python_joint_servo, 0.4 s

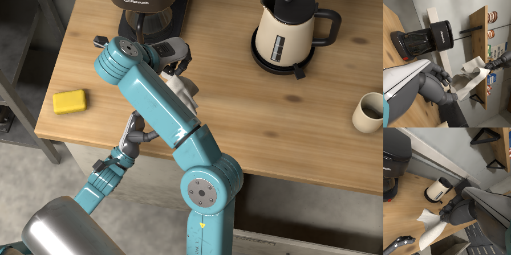R joints 149 2 -108 58 -86 106 -93, 570 -95 1243, 7 -6 -100, 71 -70 9, 0, tips 15 40 125, 23 49 125, 6 49 126. L joints 24 -3 -35 111 -14 -9 128, 521 -69 1074, 21 -83 51, -97 -25 0, 30, tips 15 -23 125, 24 -69 126, 6 -68 126. Torso joints 227. Camera -5 -269 2344, 37 9 -92, 19 -98 -2
right.servo_j([2.603, 0.037, -1.884, 1.017, -1.495, 1.844, -1.622])
right.gripper.move(0.000)
right.move_thumb(0.015, 0.040, 0.125)
right.move_index(0.023, 0.049, 0.125)
right.move_middle(0.006, 0.049, 0.126)
left.servo_j([0.423, -0.049, -0.604, 1.929, -0.243, -0.153, 2.232])
left.gripper.move(0.030)
left.move_thumb(0.015, -0.023, 0.125)
left.move_index(0.024, -0.069, 0.126)
left.move_middle(0.006, -0.068, 0.126)
torso.move(0.227)

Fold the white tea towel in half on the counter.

right.move_thumb(0.018, 0.063, 0.115)
right.move_index(0.020, 0.039, 0.121)
right.move_middle(0.005, 0.038, 0.119)
left.servo_j([0.490, -0.110, -0.642, 1.852, -0.362, -0.159, 2.355])
left.gripper.move(0.022)
left.move_thumb(0.015, -0.028, 0.124)
left.move_index(0.024, -0.067, 0.126)
left.move_middle(0.006, -0.066, 0.125)
